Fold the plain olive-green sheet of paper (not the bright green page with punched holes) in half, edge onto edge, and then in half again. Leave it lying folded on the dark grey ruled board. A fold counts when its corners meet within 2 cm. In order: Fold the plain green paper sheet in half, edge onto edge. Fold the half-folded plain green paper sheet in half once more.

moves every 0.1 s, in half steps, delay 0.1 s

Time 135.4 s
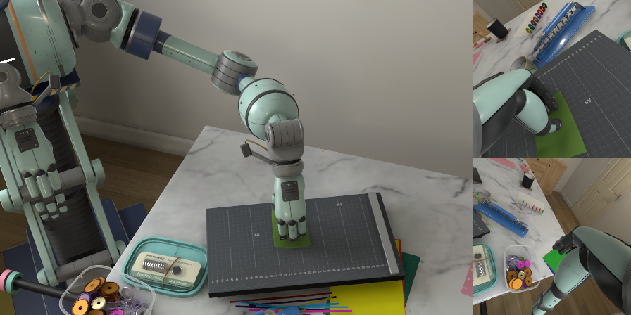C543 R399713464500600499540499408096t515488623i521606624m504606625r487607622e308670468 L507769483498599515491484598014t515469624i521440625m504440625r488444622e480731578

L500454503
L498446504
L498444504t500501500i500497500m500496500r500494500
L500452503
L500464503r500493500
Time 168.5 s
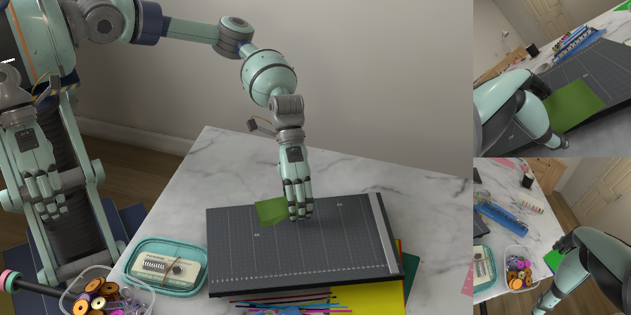C543 R400713464500600499540499408096t515488623i521606624m504606625r487607622e308670468 L511771502499597476485524596076t515498624i521407625m504407625r488407622e479731616

Lt500494500i500504500m500502500r500506500
L499500508497500500500t500499500i500501500m500501500r500500499
L499498508494500499500t500496500i500505500m500505500r500501500
Lt500498500i500503500m500501500r500503500
Lt500492500i500506500m500501500
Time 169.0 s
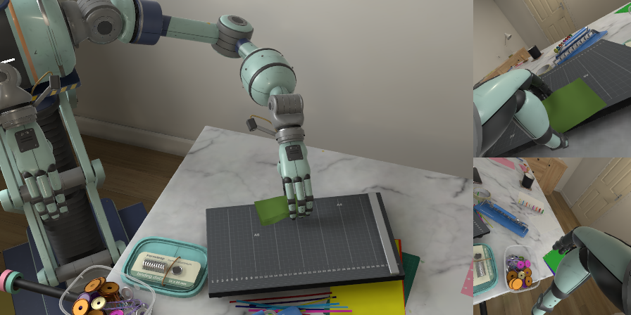C543 R400713464500600499540499408096t515488623i521606624m504606625r487607622e308670468 L511771503499596473484527595071t515497624i521409625m504412625r488412622e479731618

Lm500501500r500503500
Lt500492500
Lt501492500i500507501m500503500r500502500
Lt501493500m500503500r500503500
Lt501493500i500506500m500503500
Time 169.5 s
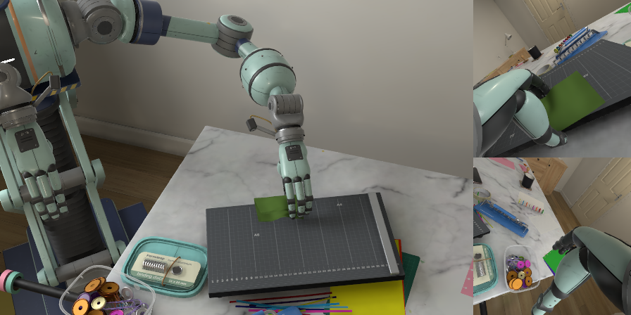C543 R400713464500600499540499408096t515488623i521606624m504606625r487607622e308670468 L511771503499596473484527595064t515492624i521412625m504414625r488417622e479731618

Lt500495500r500502500
Lt500496500r500502500
Lt500497500
Li500504500
Lt500502500i500499500m500496500r500494500
Lt500507500i500494500m500491500r500487500
Lt500510500i500491500m500489500r500485500
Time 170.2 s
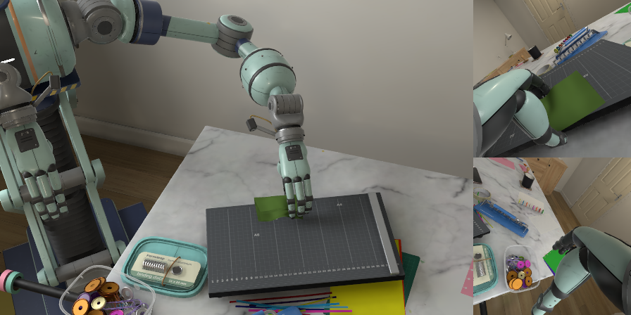C543 R400713464500600499540499408096t515488623i521606624m504606625r487607622e308670468 L511771503499596473484527595064t515493624i521412625m504415625r488418622e479731618

Lt501509500m500492500
Lt501505500
Lt500501500
hold
L498496504503500498500t500502500i499497500m500497500r500497500
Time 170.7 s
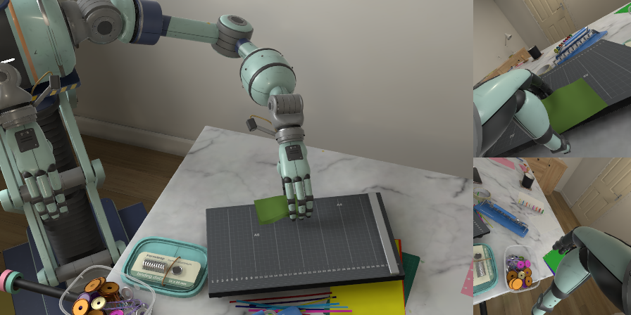C543 R400713464500600499540499408096t515488623i521606624m504606625r487607622e308670468 L511771503499596473484527595085t515503624i522404625m504404625r488404622e479731618

L495492496508500494500t500504500i499496500m500496500r500495500
L491488491511502492500t500502500i500498500m500498500r500498500
L487486492509504496500t500503500i500497500m500496500r500496500
L483486497506504498500t500503500i500497500m500496500r500496500
L480488500503504500500
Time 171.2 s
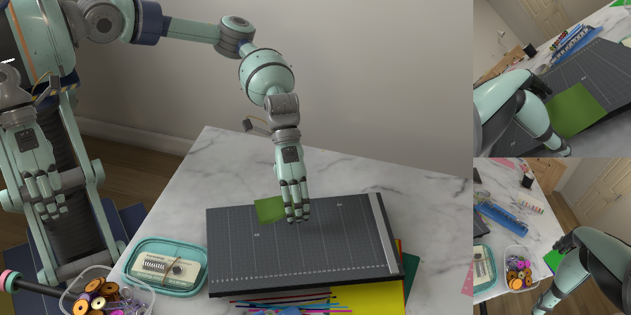C543 R399713464500600499540499408096t515488623i521606624m504606625r487607622e308670468 L509769500503598480487520597094t515508624i521398625m504399625r488398622e480730614

L482490503
L489494505500502500500
hold
hold
L501500504
hold
